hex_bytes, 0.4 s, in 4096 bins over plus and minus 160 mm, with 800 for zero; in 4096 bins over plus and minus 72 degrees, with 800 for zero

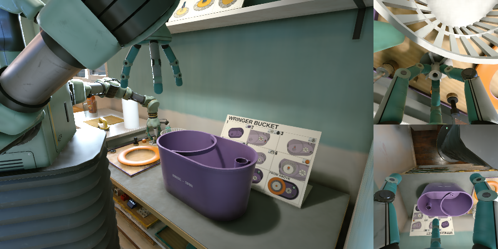R -80 52 511, 0 100 0, -25 0 97, 142, tips 0 -82 147, 71 41 147, -71 41 147. L -217 493 1291, 2 100 6, 35 5 -93, 20, tips 0 18 145, 16 -10 145, -16 -9 145. Base. Camera 1332, 0 29 96, 100 1 0

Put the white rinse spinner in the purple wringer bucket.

8008008008008008000008008008008008008008008008007F080B7E5800800800F66800800800800800800800800800800800800
